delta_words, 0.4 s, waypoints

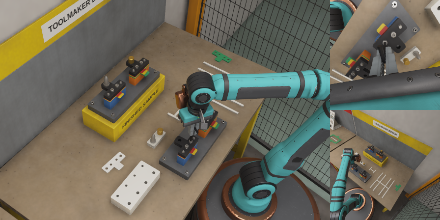R 174 1131 883, 0 100 0, -91 0 -40, 6. Camera 1292, 5 76 65, 100 -7 0

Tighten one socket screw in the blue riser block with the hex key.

R down 1 away 1 cw 39 close 6
